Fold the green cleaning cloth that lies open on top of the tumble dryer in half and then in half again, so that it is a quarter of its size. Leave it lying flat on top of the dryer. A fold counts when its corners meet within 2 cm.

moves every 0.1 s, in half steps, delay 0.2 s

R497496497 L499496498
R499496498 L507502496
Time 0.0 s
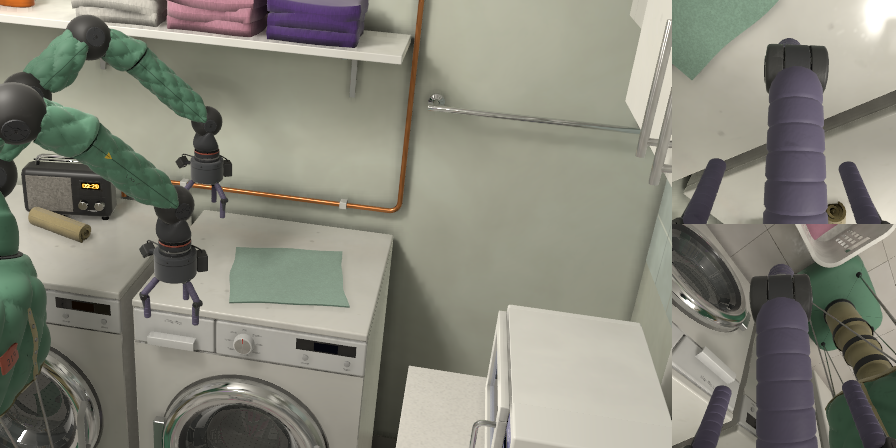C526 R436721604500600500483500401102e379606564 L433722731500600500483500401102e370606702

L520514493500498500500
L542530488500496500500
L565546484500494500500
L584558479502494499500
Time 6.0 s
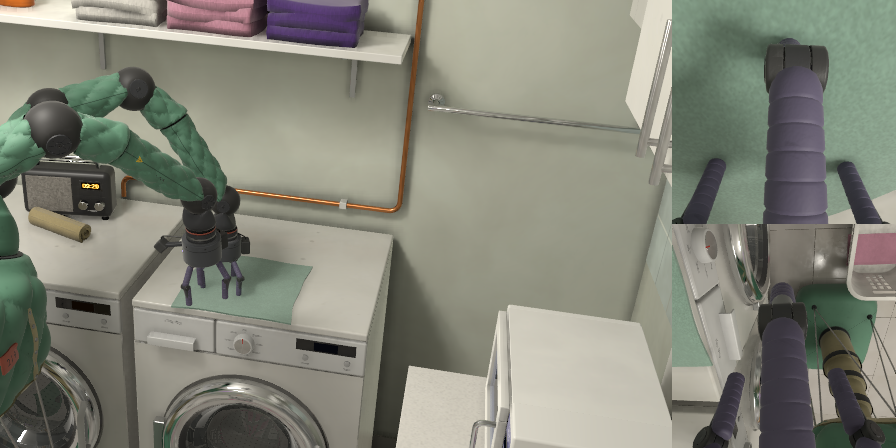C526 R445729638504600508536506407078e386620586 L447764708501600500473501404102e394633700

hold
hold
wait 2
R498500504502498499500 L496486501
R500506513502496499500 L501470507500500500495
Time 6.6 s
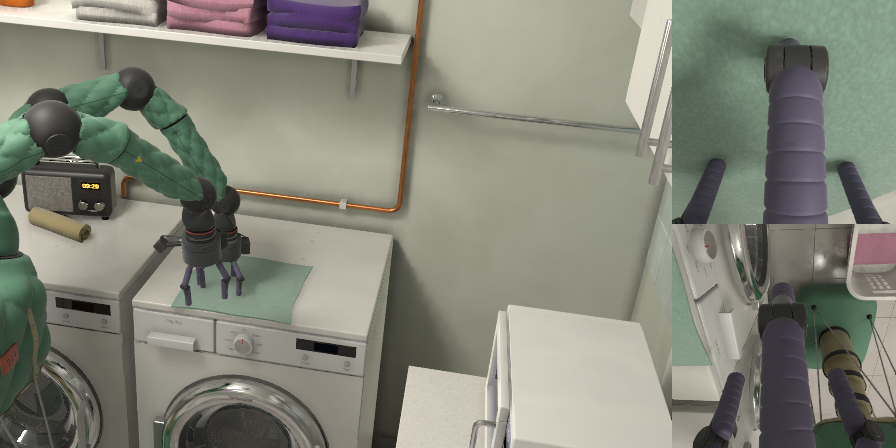C526 R445729638504600508536506407078e386619586 L447764708501600500473501404102e394633700

R505518527503488497500 L509446526503498500500
R510530544505482496500 L523426549506496498492
R515540561506474495500 L535422575510494497500
R519544575506468495500 L546428595513492497489
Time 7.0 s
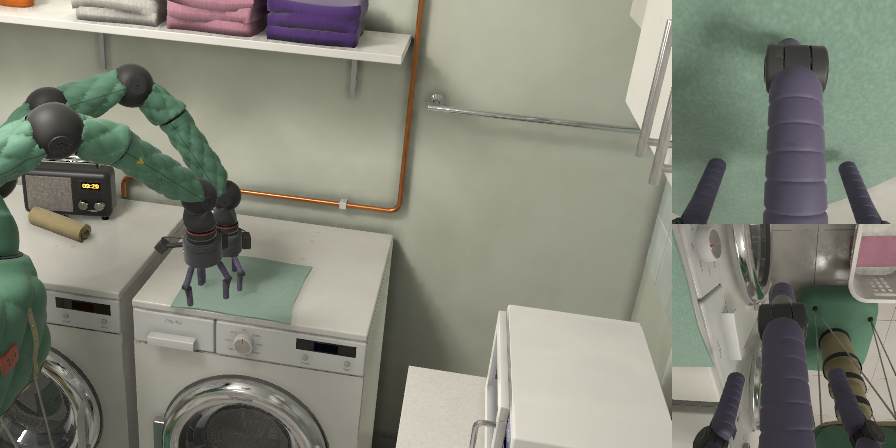C526 R446730640504600509539507408078e386621587 L448760710500600501473501404102e393631700

R521546587508464494500 L553448613516492497500
R523544593508462494500 L556468620516492497495
R524544594510460494500 L559484623517492496500
R524546594510460494500 L556494620517492496497
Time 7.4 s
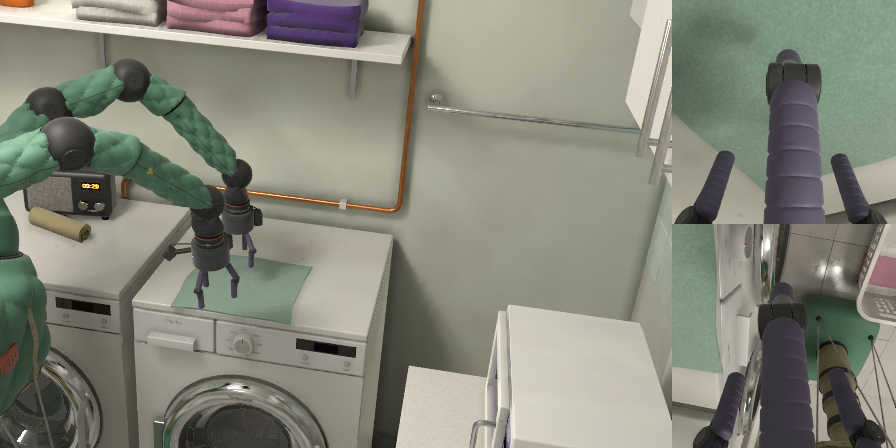C526 R449738652504599513554509416078e389629594 L455750725502600508477508403087e391629702

R521554584510464494500 L548506604515492496500
R516564572508468494500 L538514583513492497500
R512566555506476495500 L526520559
R508560540505482496500 L516520538
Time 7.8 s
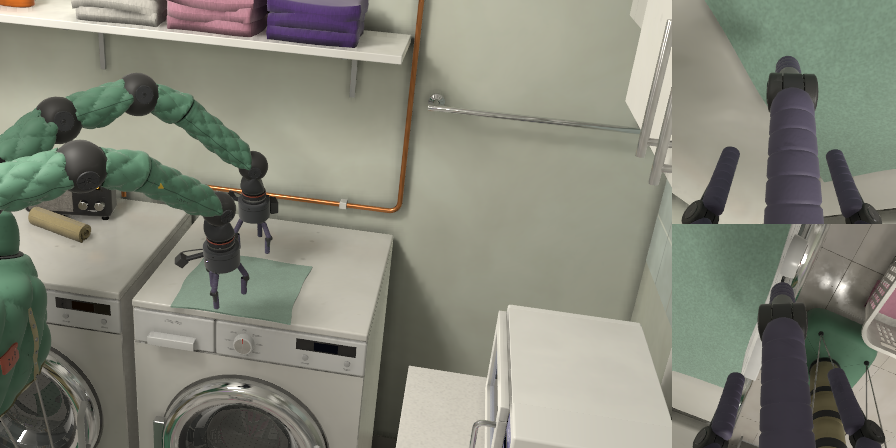C526 R453746667503598519571511430078e391643603 L464750744503599516482516403080e395638705

R504538523 L508512519504498499500
R501518510 L501506507
hold
R496498498502500499500 L497498497502500499500
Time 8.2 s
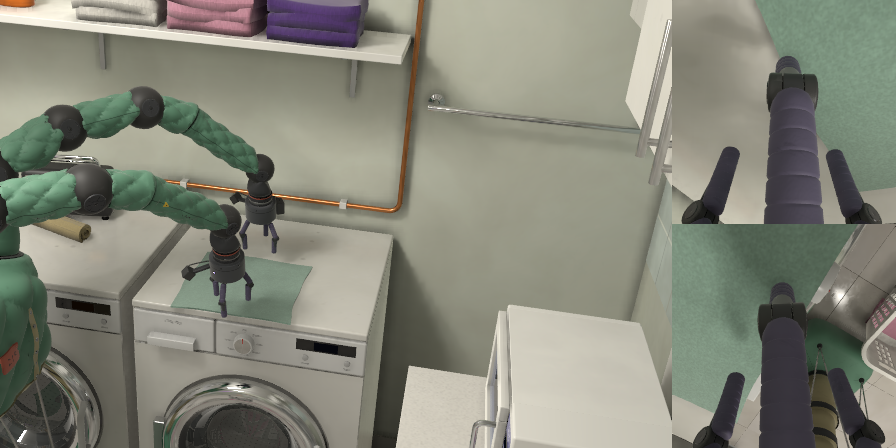C526 R455755674503598521577511438078e392657609 L467753750503598519484519403080e398646707

hold
hold
hold
hold
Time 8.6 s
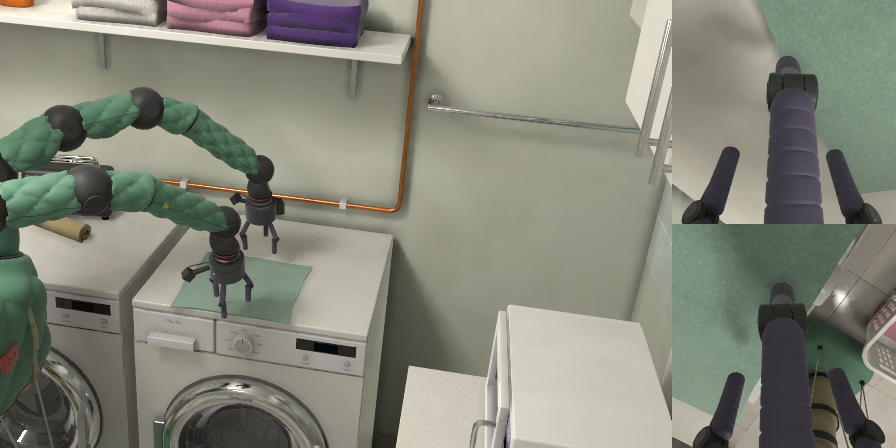C526 R455756674503598521577511438078e392658609 L467754750503598519484520403080e398646707

R501516492502498499500 L497514497
R507534486 L497530497500498500500
R506546485500498500500 L496540495
R504540489 L497536497
R500526494 L497524497
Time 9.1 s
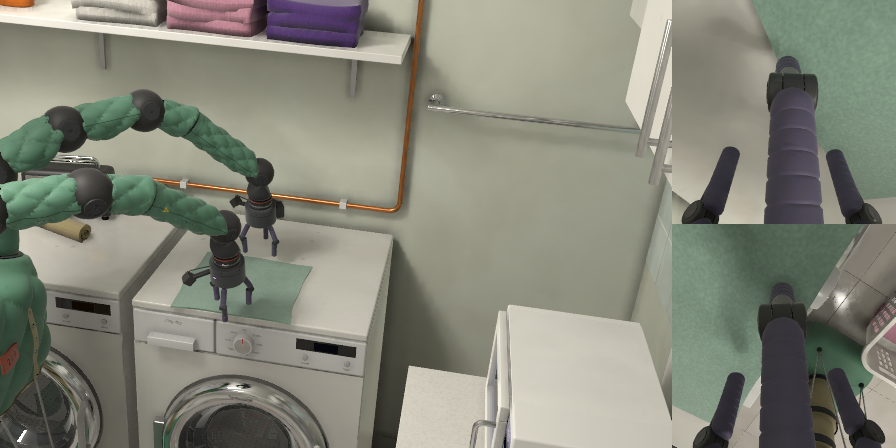C526 R455759673504598522578511438078e392660609 L467757750503598519484520403080e398648707

R497514497500500500487 L497514497502500499485
R496504501 L496504495
R497496503502500499490 L495498491500500500471
R497492505502500499490 L494496487500500500500
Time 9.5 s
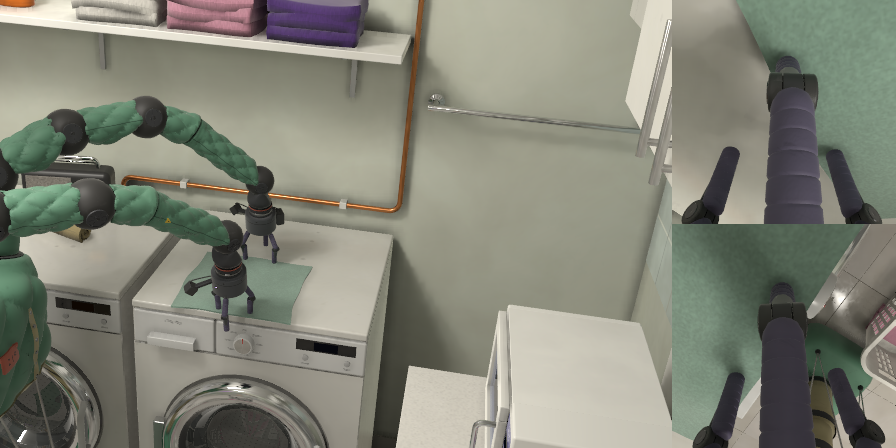C526 R456764673503598522578511439078e393665609 L468761750503598520485520403080e399652707

R498492507499500498490 L496496485500500500463
R498494507499500498490 L496500485
R499492508499500498490 L497500487500500500485
R499492508500500500490 L497500487
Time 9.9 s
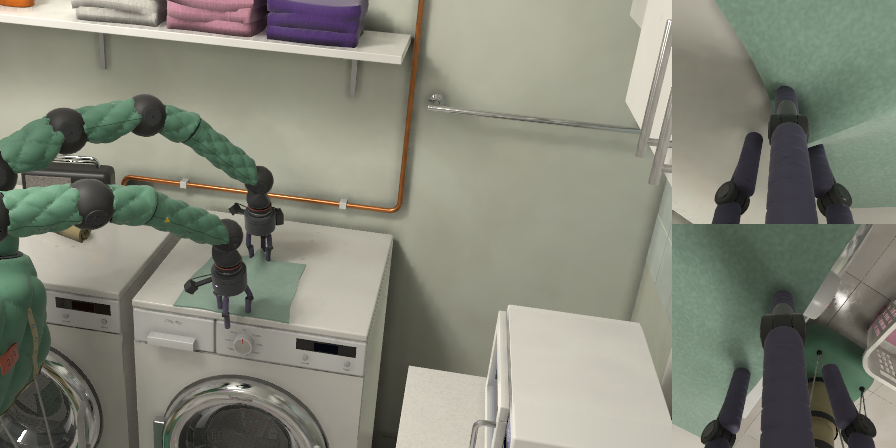C526 R456763674503597522578511439068e392665609 L467760748503598519485520403037e399651706

R498496507500500500490 L497502487500500500484
R498496507500500500490 L495502488
R497496505500500500490 L495502488502500499492
R497498505500500500490 L495502488
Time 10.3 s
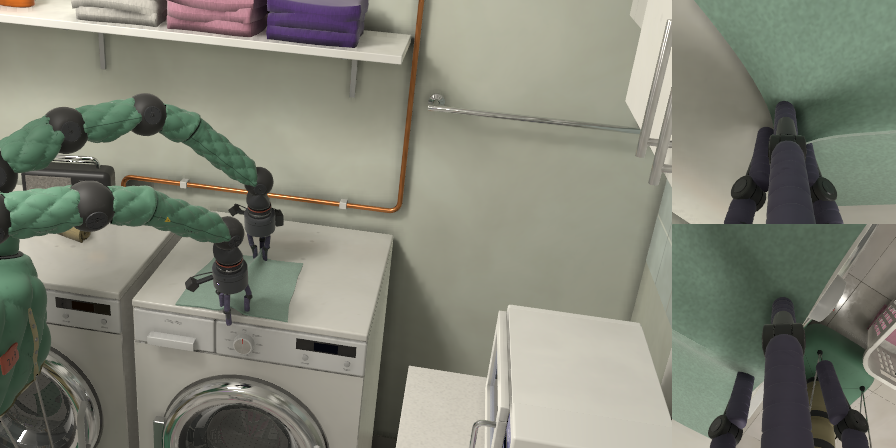C526 R456762675503598522578511439054e392667611 L467761747503598519485520403014e399650706

R497498503500500500490
R497498503499500498490
R497498500499500498490 L496502493498500501497
R496498498499500498490
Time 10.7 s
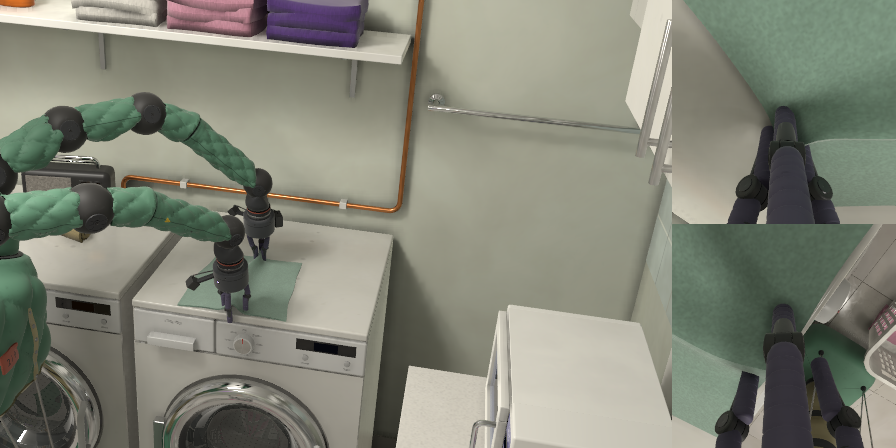C526 R457762676503598522578511439046e391669612 L467761746503598520485521403010e399649706

R497498497500500500490 L498500494
R496488498500500500490 L496490495
R496474498500500500490 L496476495
R495450497502500499490 L495452497
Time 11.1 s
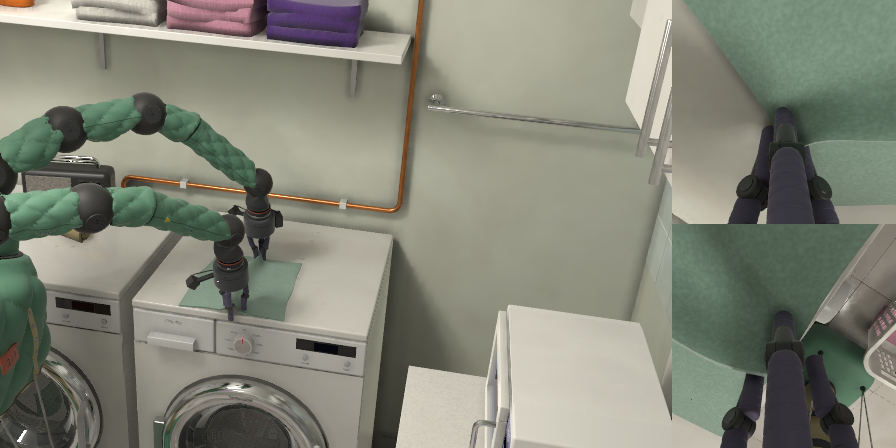C526 R457762677503598522578511439035e391669612 L467761746503598520485520403009e399649705

R495426497502500499490 L496424498
R489402496502500499481 L494402500
R486390496 L493388501
R485382497 L488384502500502500500
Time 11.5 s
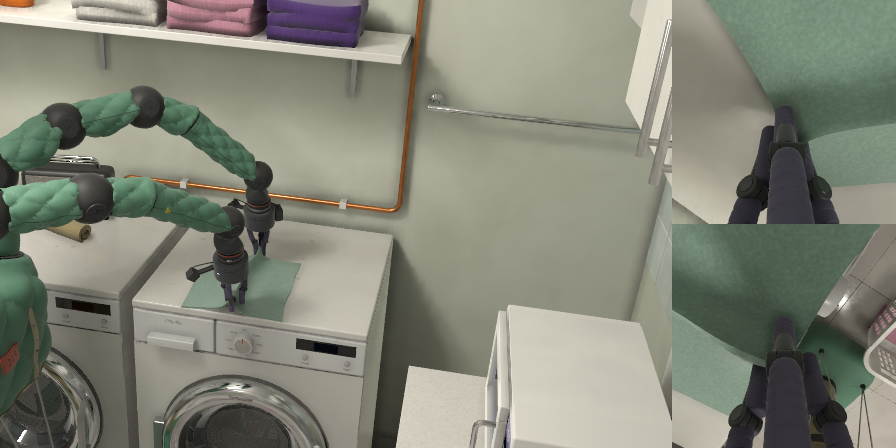C526 R457755677504597522578511439027e391663611 L467754745503598520485520403009e398645705

R483382499 L487384503
R482394500498502501500 L487394503
R483412499 L488410502500502500500
R487442497 L491440502
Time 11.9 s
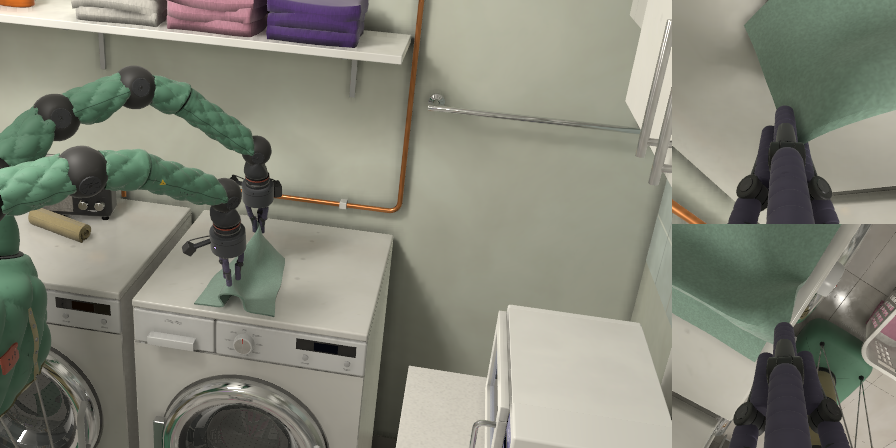C526 R455737677504597522578511439012e390648609 L465737746503598520485520403009e394633704

hold
L497486500
hold
hold
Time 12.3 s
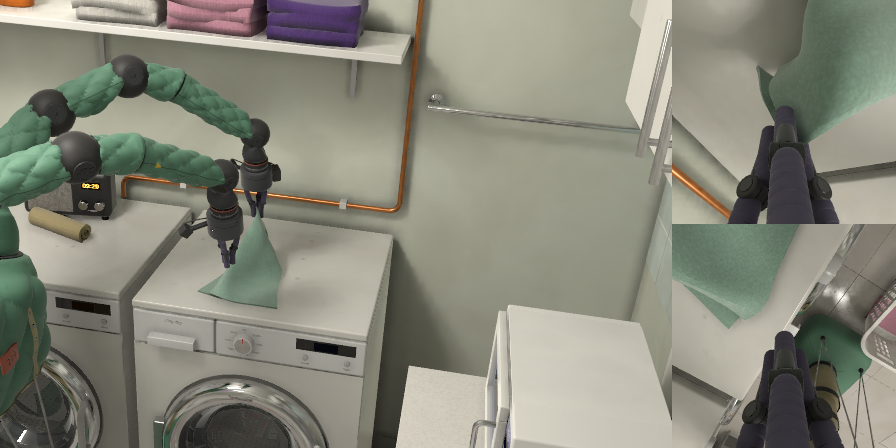C526 R453728677504598522577511438007e388641608 L464728746503598520484520403009e390627703

hold
hold
hold
hold
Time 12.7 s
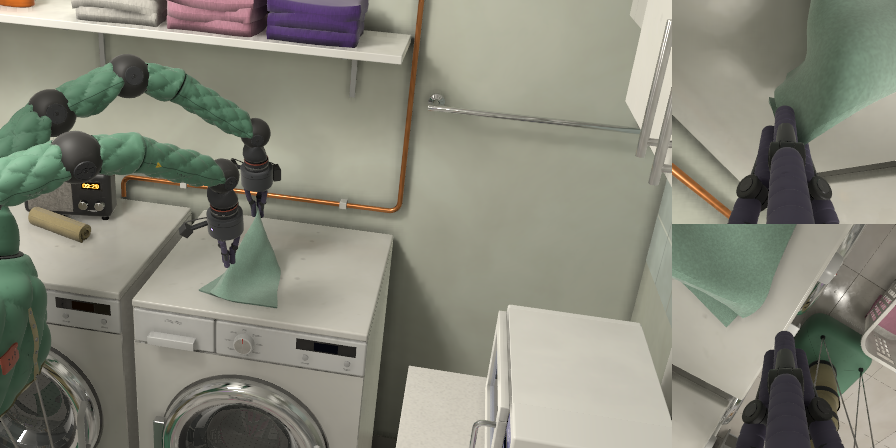C526 R453728677503598522578511438007e388641608 L465727746503598520484520403009e390627703

hold
hold
hold
hold
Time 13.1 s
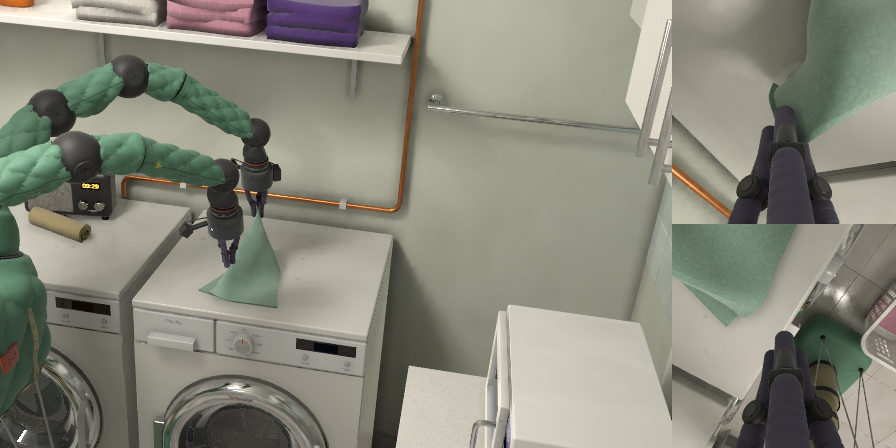C526 R453728677503598522578511438007e388641608 L465728747503598520484520403009e390627703

hold
hold
hold
hold
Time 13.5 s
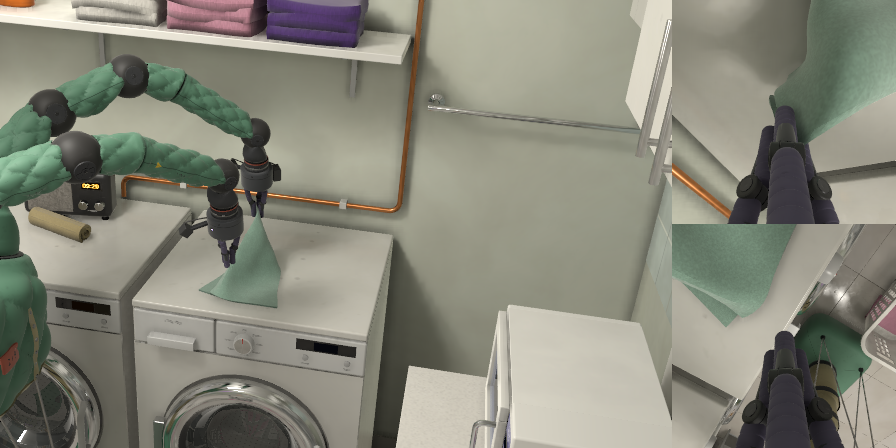C526 R453728677503598522578511438007e388641608 L465728747503598520484520403009e390627703

hold
hold
hold
hold
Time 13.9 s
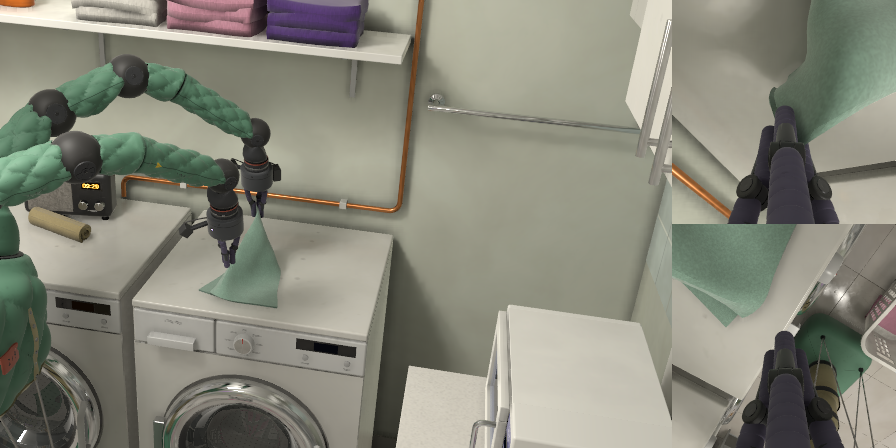C526 R453728677503598522578511438007e388641608 L465728747503598520484520403009e390627703

R496498493507500499508 L494476490506500498500
R493500485513500497521 L493454480513500497500
R491502476525498495500 L490424466520500496500
R489504468532498494531 L490402456527498495500
R489506465536498493500 L487390451532498494500
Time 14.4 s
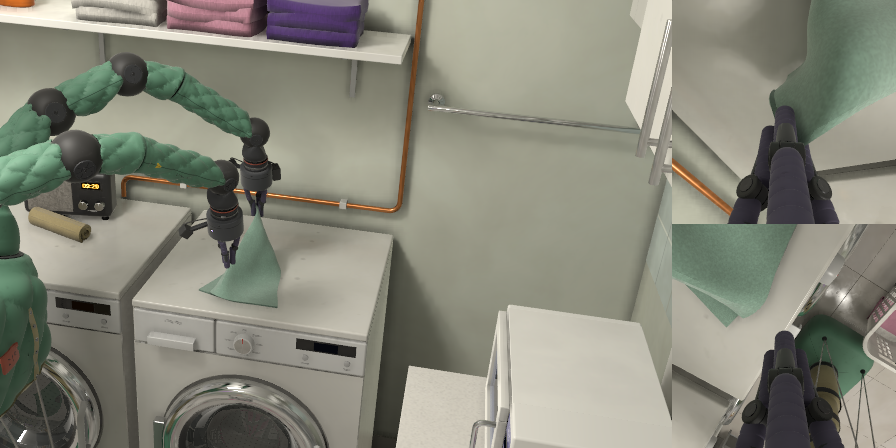C526 R453729676504597524578512438011e388639607 L464726746504598522484522404009e389624702

R489508465537500495511 L488384448535498495500
R490510469539500493500 L486384449535498495500
R491512474540500495511 L488388448535500495500
R492516481542500494500 L486392446536500493500
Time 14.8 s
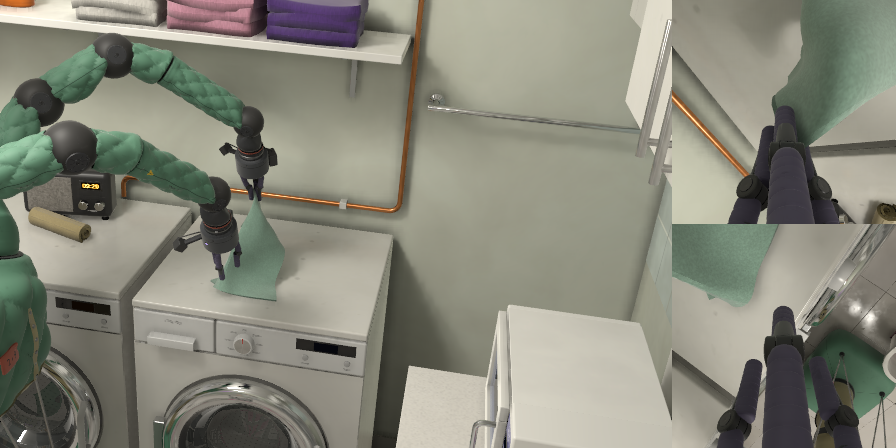C526 R452730672506591541579521442050e389632597 L463710739506593537486538409009e384612695

R495520488542500494507e522520455 L488398445537500495500
R496522493542500491500e522530461 L486402446537500495500
R497522497540500492504e521538466 L488408448535500495500
R499520498536500493500 L487420453530500496500
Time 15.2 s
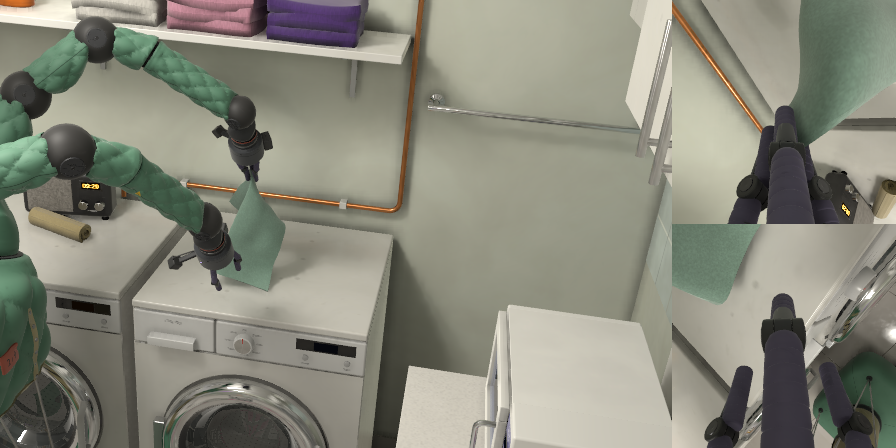C526 R450733669508580560580531448067e391631587 L461693731509583555487555418009e377603688

R499514498529500494500 L491434461525500495500
R499506498520500496500 L491456474516498497500
hold
R497498500
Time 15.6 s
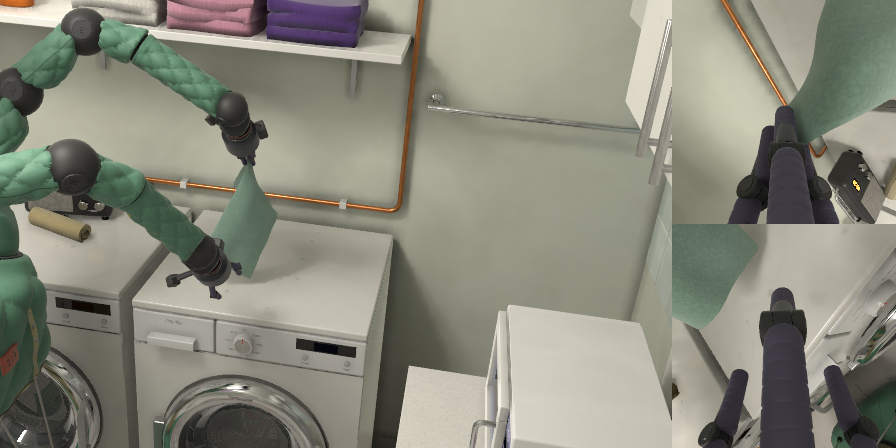C526 R451737668511566574581538455071e394636583 L460680723511572568489569429009e373598683

R499498498502500499500
hold
hold
hold
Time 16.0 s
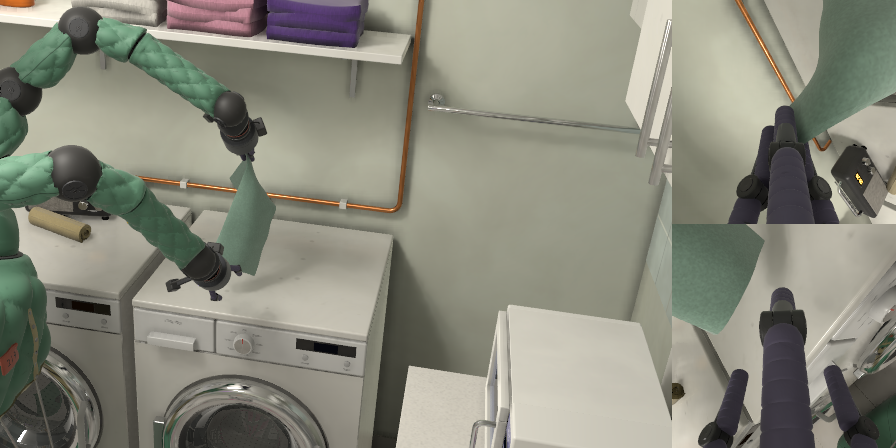C526 R451737669511562578581539457071e394638582 L459678722511570571490572431009e373598682

hold
hold
hold
hold
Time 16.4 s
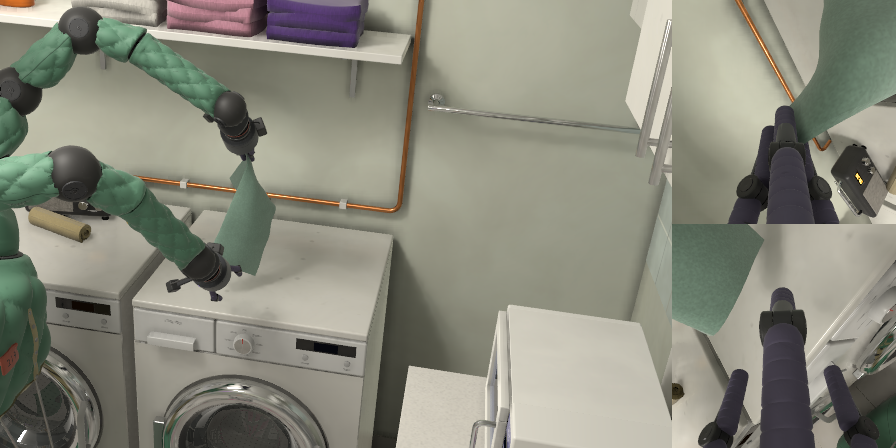C526 R451737668512562578581539457071e394638582 L459678721511570571490572431009e373598682

hold
hold
hold
hold
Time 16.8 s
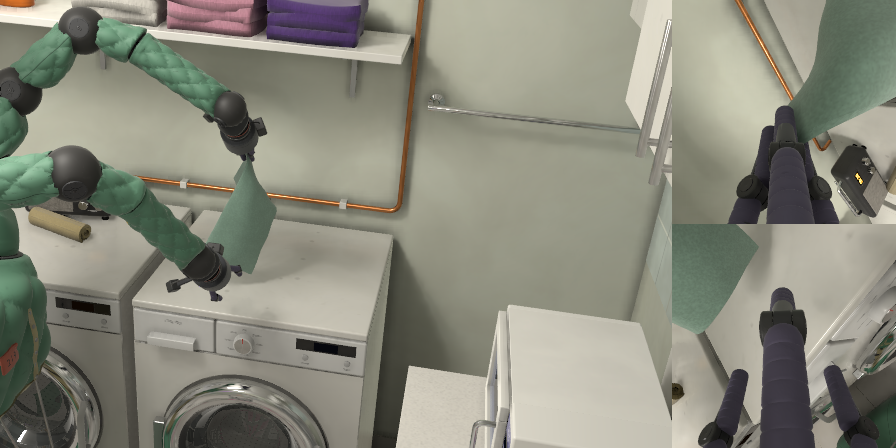C526 R451737668512562578581539457071e394638582 L459678722511570571490572431009e373598682

hold
hold
hold
hold
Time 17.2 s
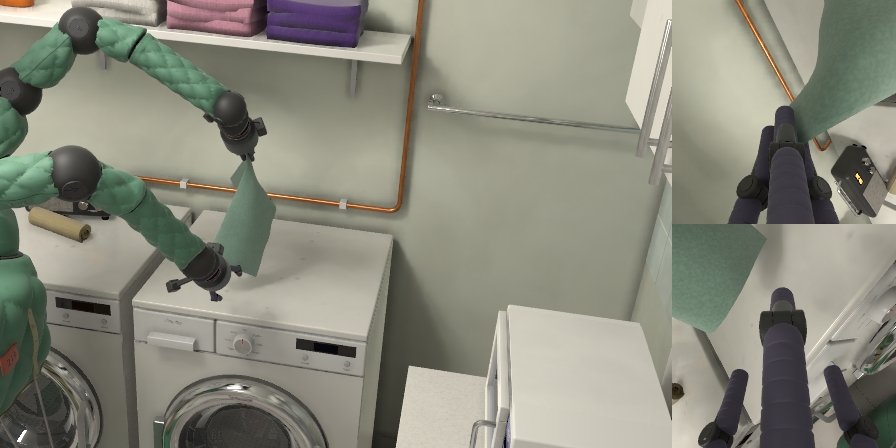C526 R451737668512562578581539457071e394638582 L459678722511570571490572431009e373598682

hold
hold
hold
hold
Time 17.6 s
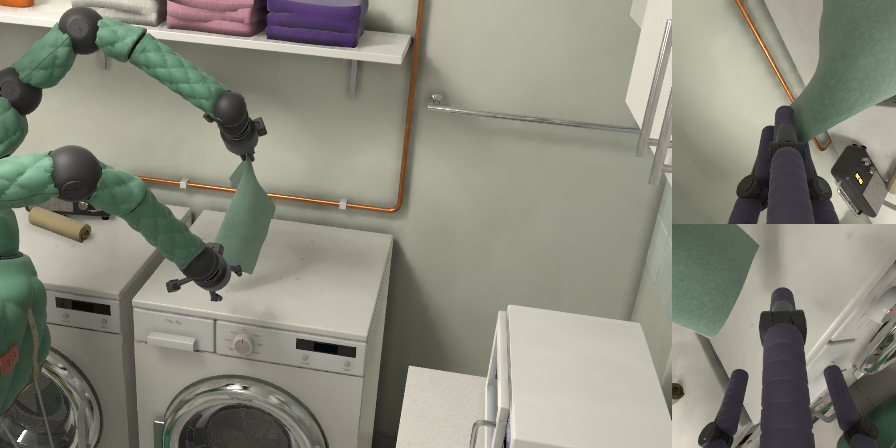C526 R451737668512562578581539457071e394638582 L459678722511570571490572431009e373598682

hold
hold
hold
hold
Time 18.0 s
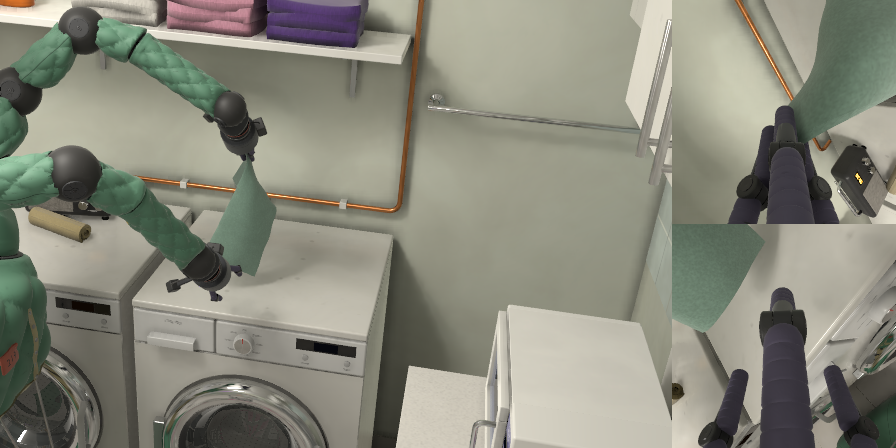C526 R451737668512562578581539457071e394638582 L459678722511570571490572431009e373598682

hold
hold
hold
hold
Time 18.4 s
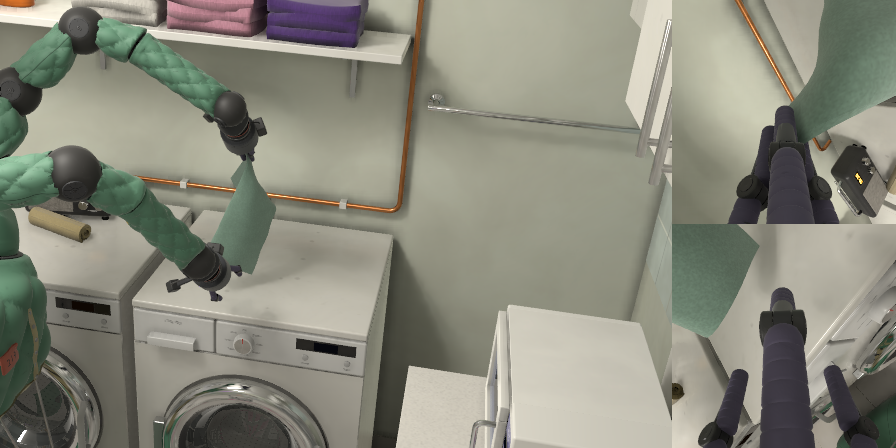C526 R451737668512562578581539457071e394638582 L459678722511570571490572431009e373598682

hold
hold
hold
hold
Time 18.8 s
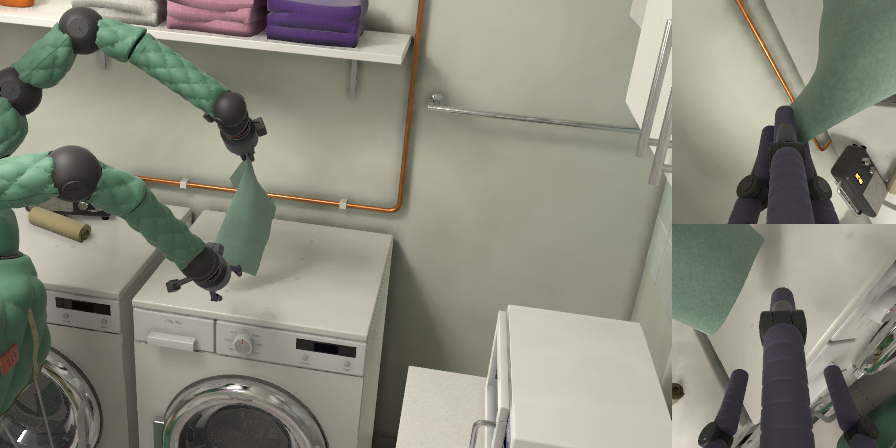C526 R451737668512562578581539457071e394638582 L459678722511570571490572431009e373598682

hold
hold
hold
hold
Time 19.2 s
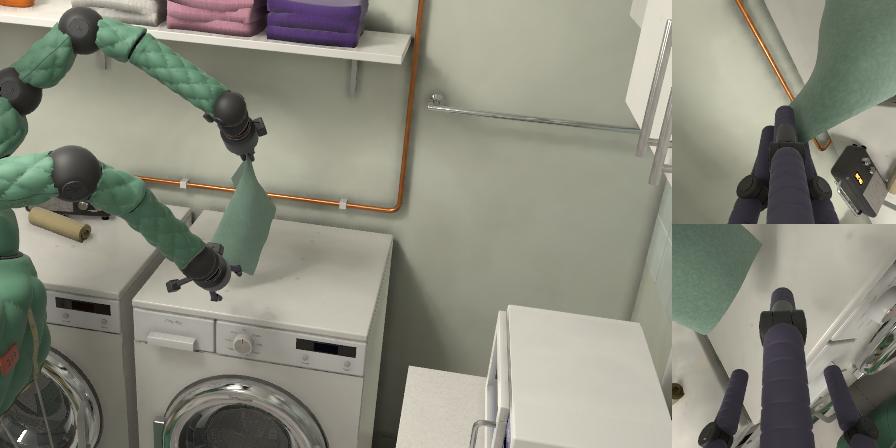C526 R451737668512562578581539457071e394638582 L459678722511570571490572431009e373598682

hold
hold
hold
hold
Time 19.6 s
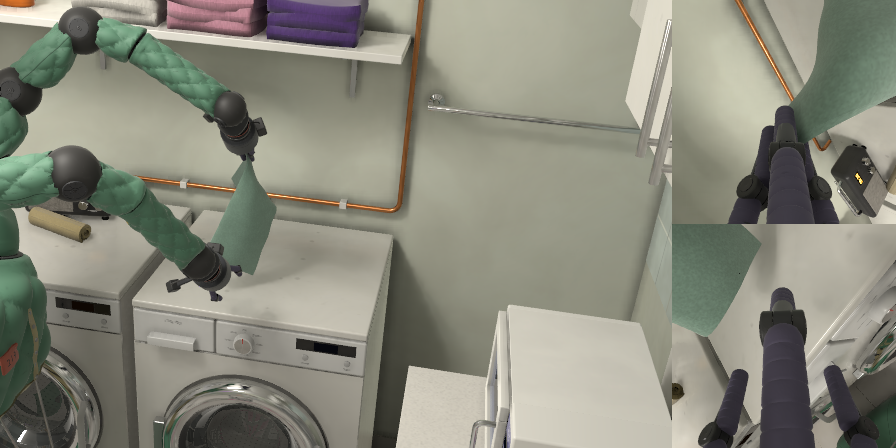C526 R451737668512562578581539457071e394638582 L459678722511570571490572431009e373598682

hold
hold
hold
hold
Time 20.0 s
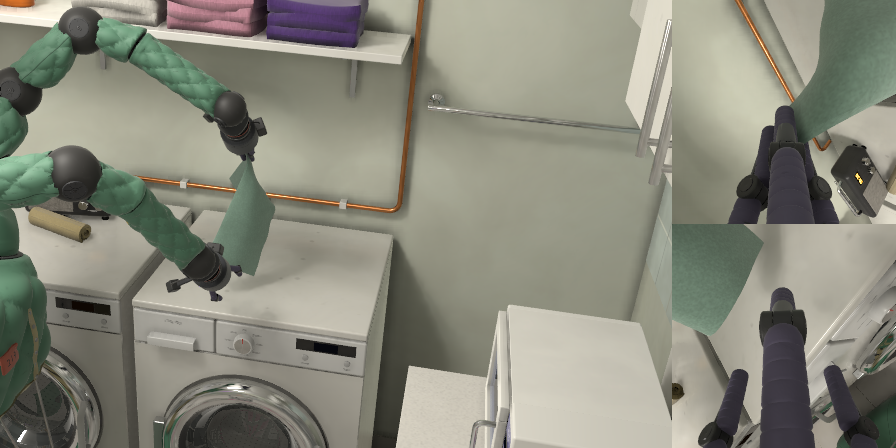C526 R451737668512562578581539457071e394638582 L459678722511570571490572431009e373598682

hold
hold
hold
hold
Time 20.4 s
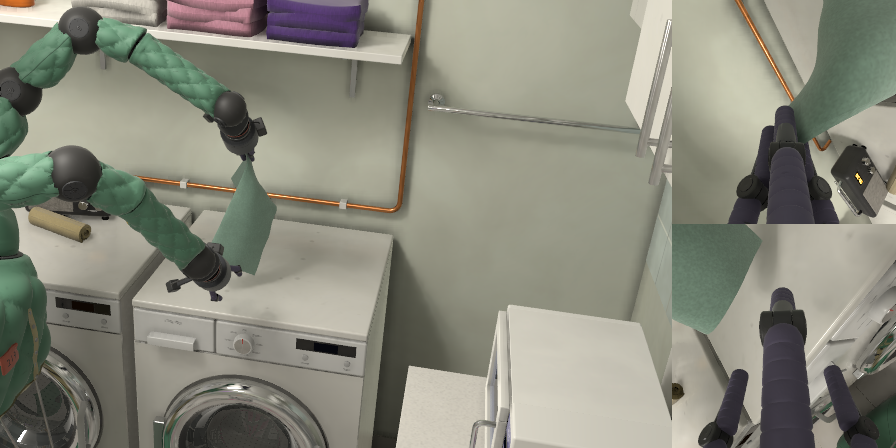C526 R451737668512562578581539457071e394638582 L459678722511570571490572431009e373598682

hold
hold
hold
hold
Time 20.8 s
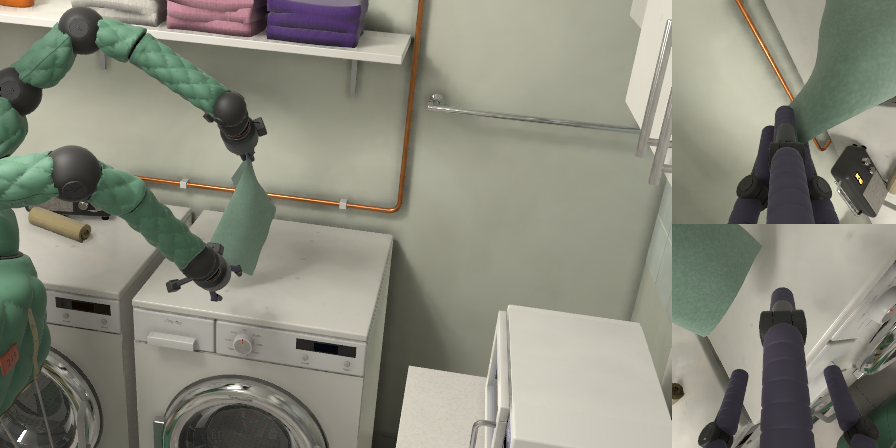C526 R451737668512562578581539457071e394638582 L459678722511570571490572431009e373598682

hold
hold
hold
hold
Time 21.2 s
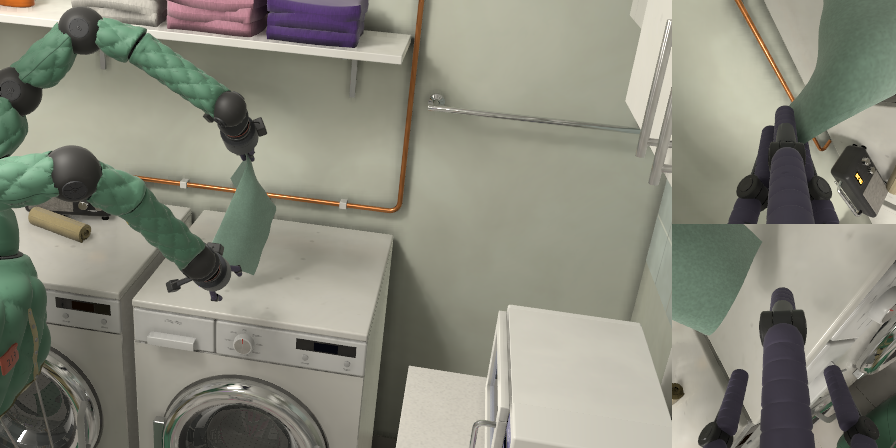C526 R451737668512562578581539457071e394638582 L459678722511570571490572431009e373598682

hold
hold
hold
hold
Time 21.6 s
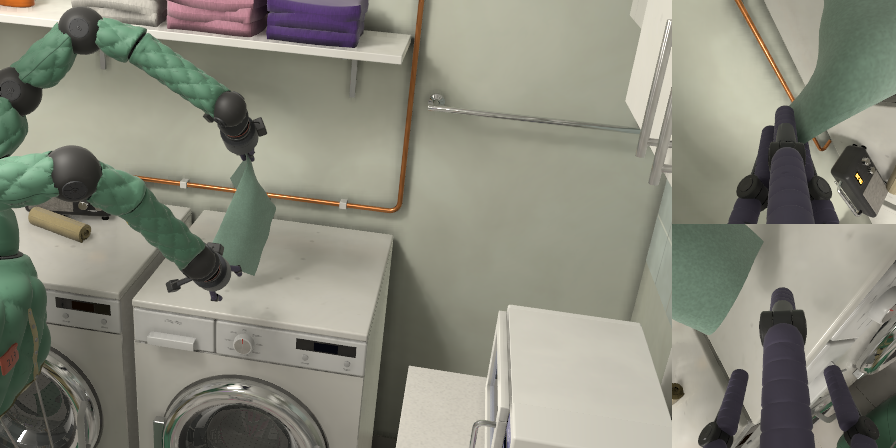C526 R451737668512562578581539457071e394638582 L459678722511570571490572431009e373598682

hold
hold
hold
hold
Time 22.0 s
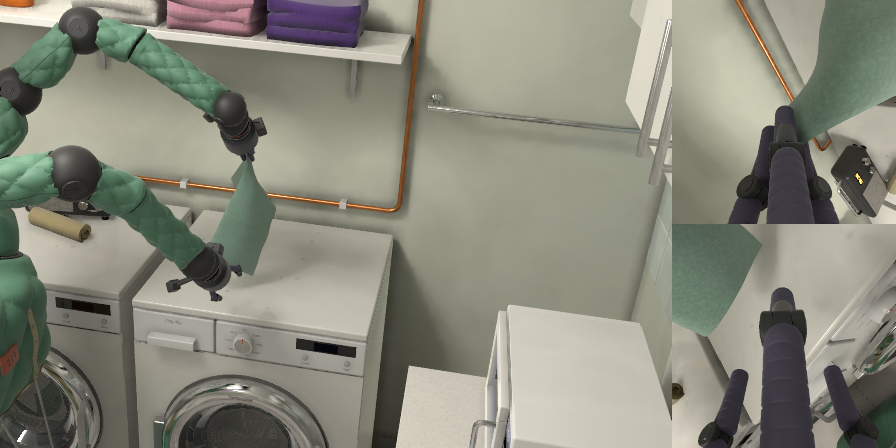C526 R451737668512562578581539457071e394638582 L459678722511570571490572431009e373598682

hold
hold
hold
hold
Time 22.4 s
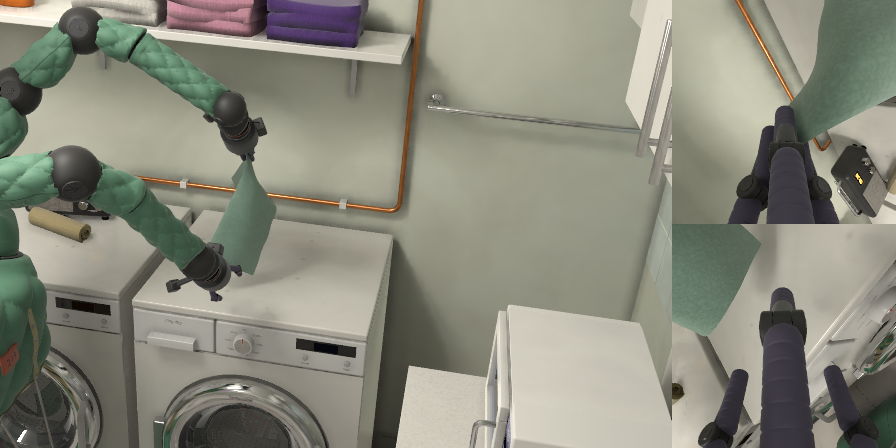C526 R451737668512562578581539457071e394638582 L459678722511570571490572431009e373598682

hold
hold
hold
hold
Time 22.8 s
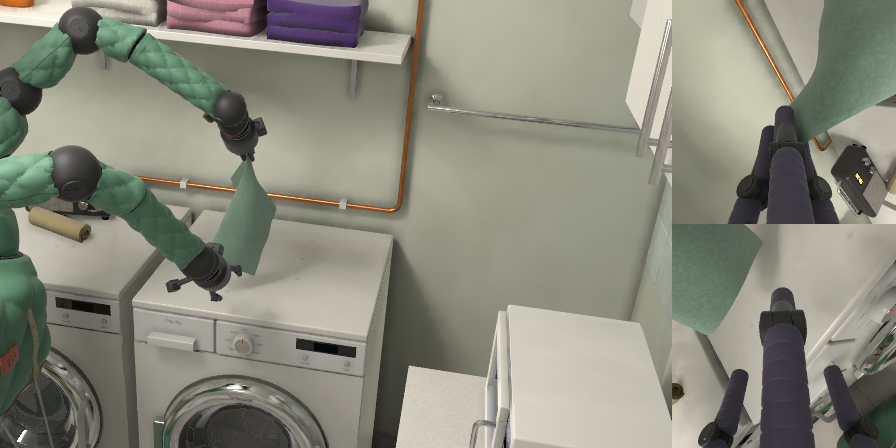C526 R451737668512562578581539457071e394638582 L459678722511570571490572431009e373598682

hold
R497494500 L496496498502496499500
R498494504502502499505 L496496498500490500500
R498492507502504499500 L496496498500480500500
R501492510502506499509 L496496498500474500500
R501490510504506499500 L493496498500466500500
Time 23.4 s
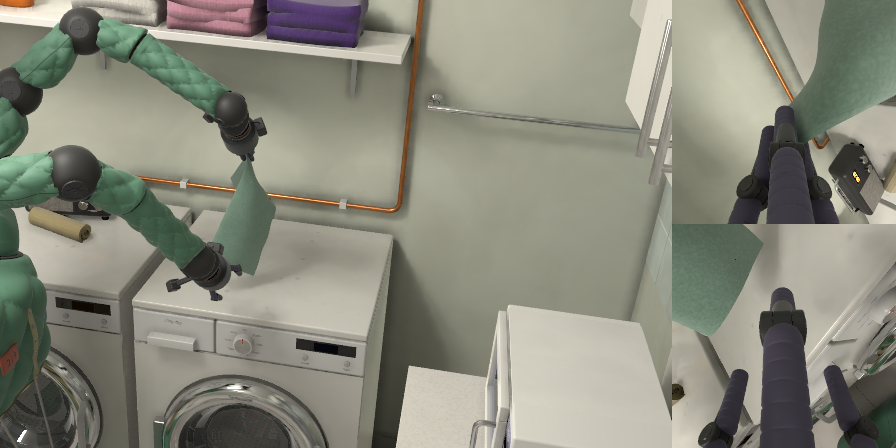C526 R451737669512562578581539456071e394638582 L459678722509570571492572431009e373598681

R502488512504506499510 L492496499502462499500
R500488513504506499500 L492496499500460500500
R502486514503506497504 L492496499500460500500
R502488514503506497500 L492496499500460500500
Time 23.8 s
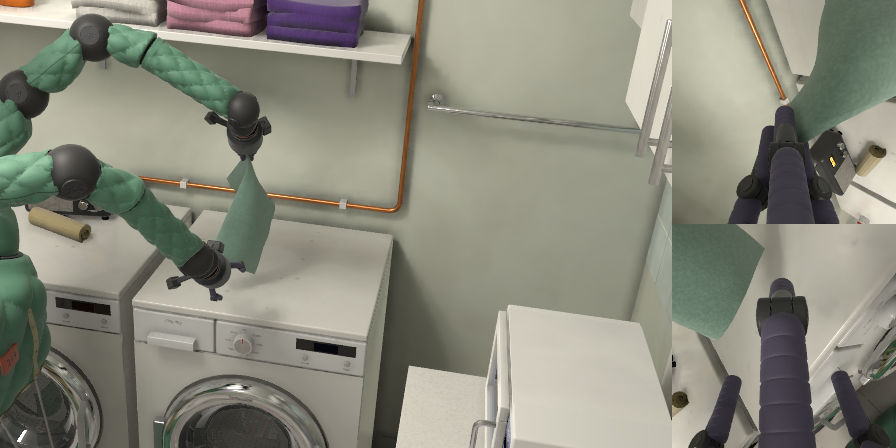C526 R451736671515560578580540454084e394638583 L459678722496570571505572430009e379601681

R502488514504506499503 L492496499500460500500
R502488514504506499500 L490496498500458500500
R502488512504506499503 L492496496500458500500
R502488512503506497500 L493496498501460502500
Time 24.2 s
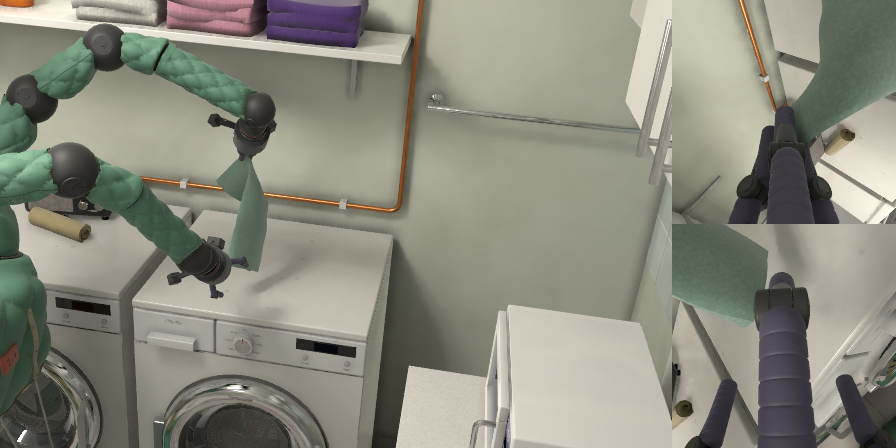C526 R452735673518559579578540453091e393638584 L458678722480570569519571433009e385605680

R501490510503506497500 L493496498501464502500
R499492511 L493496498500470500500
R499492508 L493496498502476499500
R498492504502502499500
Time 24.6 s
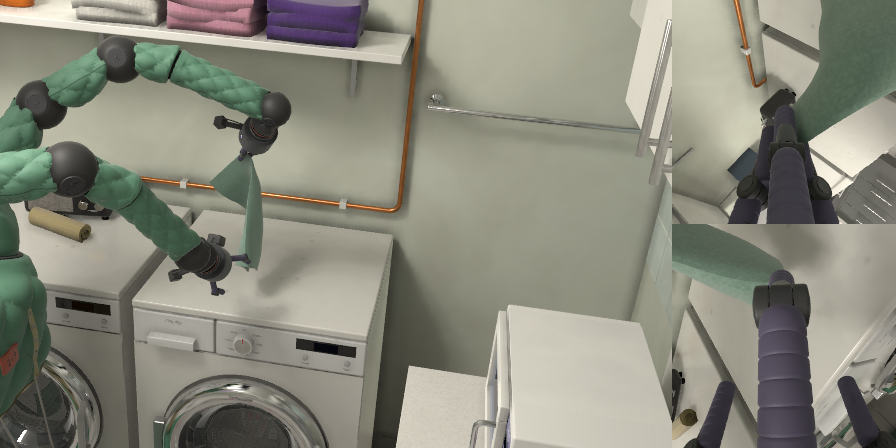C526 R453734675521557579577540451095e392638585 L457678722466570563533572439009e392611680

R497494500502502499503
R497496500502500499503
R496496498500500500503
R497496500500500500503
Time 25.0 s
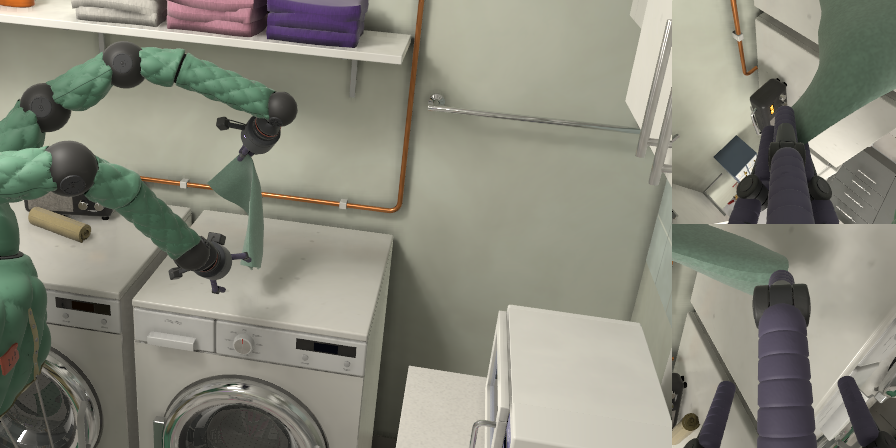C526 R453733676522557579577540450095e391638586 L457678722461570560538572442009e395614680

hold
hold
hold
hold
